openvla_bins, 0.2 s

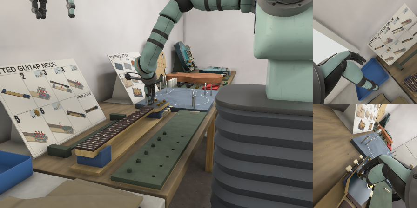R -30 -7 1163, 0 97 23, 25 -23 94, 0, tips 10 37 102, 20 49 105, 5 43 103. L -228 -207 597, 0 97 24, 94 8 -32, 70, tips 12 2 105, 18 -80 105, 3 -81 105. Base. Camera 329, 0 -97 -24

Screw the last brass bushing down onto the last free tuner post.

127 128 128 129 130 129 0 128 128 128 128 128 128 128 128 128 128 128 128 128 128 128 221 128 128 128 128 128 128 128 128 128 128 128 128
